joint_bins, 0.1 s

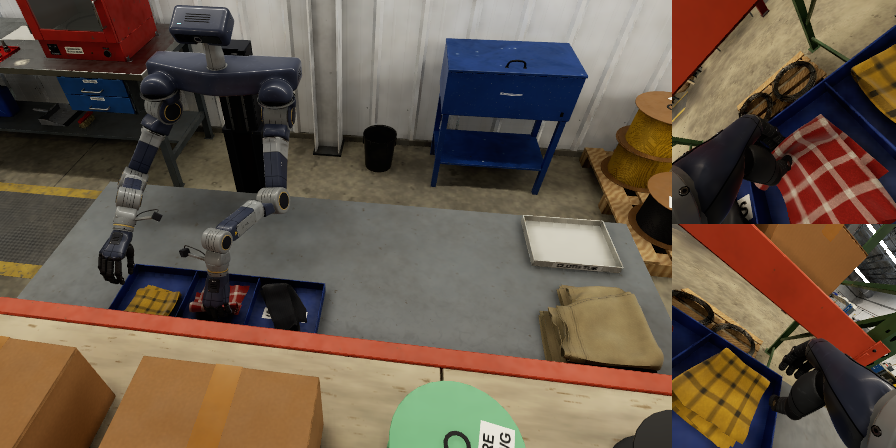R joints 32 44 -55 89 10 -65 31, 642 -166 134, 31 0 -95, 95 0 31, 40, tips 15 19 125, 21 74 126, 4 74 126, -13 75 122, -27 77 110. L joints 2 52 -22 53 10 -75 17, 663 122 48, -16 0 -99, -99 -1 16, 1, tips 15 -43 121, 21 -59 125, 4 -60 124, -13 -57 122, -28 -58 109. Torso joints 591. Base. Camera 1393 618 1183, -71 -12 -70, -15 99 -2

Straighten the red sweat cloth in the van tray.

128 128 128 128 128 128 128 107 128 128 128 128 128 128 128 128 128 128 128 128 128 128 128 127 129 128 123 128 132 128 0 128 128 128 128 128 128 128 128 128 128 128 128 128 128 128 128 128 128 128
